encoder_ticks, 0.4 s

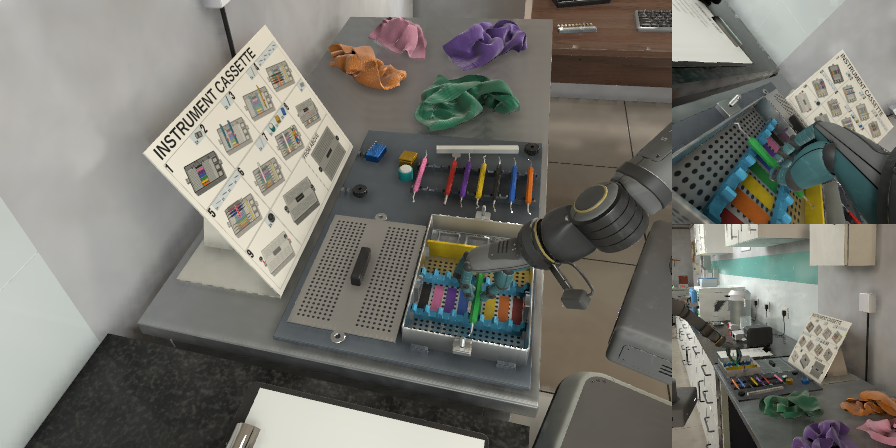R joints 75 0 132 126 -62 36 88, 352 293 44, 16 -2 -99, 96 25 14, 4, tips 12 31 104, 18 47 106, 4 48 105. Torso joints 480. Base. Camera 189 779 642, 48 -57 -67, -82 -56 -11
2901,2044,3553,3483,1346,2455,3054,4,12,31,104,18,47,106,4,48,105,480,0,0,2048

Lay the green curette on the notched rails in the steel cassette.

2901,2025,3548,3485,1348,2443,3064,0,14,48,97,17,35,101,3,43,102,480,0,0,2048
